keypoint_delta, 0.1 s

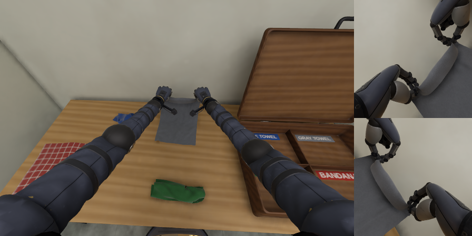R 130 607 680, 3 79 62, -39 -56 73, 0, tips 16 40 123, 24 53 125, 6 53 124, -10 43 56, -22 41 51. L -57 607 688, 2 79 61, -37 58 -73, 0, tips 15 -39 123, 24 -53 125, 7 -54 125, -10 -43 56, -22 -42 51. Base. Head 0 50. Camera 771, 0 77 64, 100 0 0

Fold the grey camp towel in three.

R498495497500501498500501498t500509497i498495498m499496497r500500500l500500500 L499497498500501498500501498t501492497i499504499m499504498r500500500l500500500 B500500500 E500501
